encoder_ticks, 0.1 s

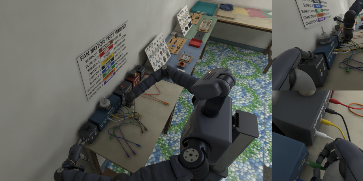R joints 80 35 -109 84 -123 68 -8, 627 -230 39, 46 33 -82, -10 -90 -42, 1, tips 18 34 106, 19 57 108, 7 44 67, -10 42 60, -21 40 54. L joints 64 32 -56 29 132 -85 -75, 638 242 152, -16 -58 -80, -44 76 -47, 96, tips 15 12 123, 21 -106 124, 4 -106 125, -13 -107 122, -28 -104 102. Torso joints 731. Camera 188 613 1166, 25 -67 -70, -93 -37 1
2955,2451,806,3001,648,2822,1954,1,18,34,106,19,57,108,7,44,67,-10,42,60,-21,40,54,2779,2409,1416,2378,3547,1081,1200,96,15,12,123,21,-106,124,4,-106,125,-13,-107,122,-28,-104,102,731

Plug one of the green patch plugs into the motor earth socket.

2954,2448,807,2996,649,2822,1952,0,18,35,106,19,54,107,7,44,68,-10,42,60,-21,40,55,2779,2409,1416,2378,3547,1081,1199,96,15,12,123,21,-106,124,4,-106,125,-13,-107,122,-28,-104,102,731
